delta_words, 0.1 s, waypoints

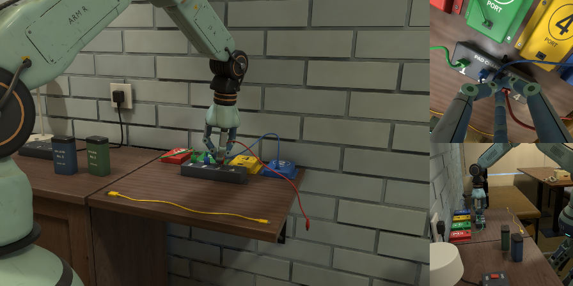R 15 299 963, -8 99 7, 92 10 -38, 0, tips 0 -5 145, 9 2 147, -10 3 146. Base. Camera 1159, 0 26 97, 100 -1 0

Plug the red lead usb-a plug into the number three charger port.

R down 2 away 1 tipright 1 open 8t500489502i504505500m497505500 B499500500
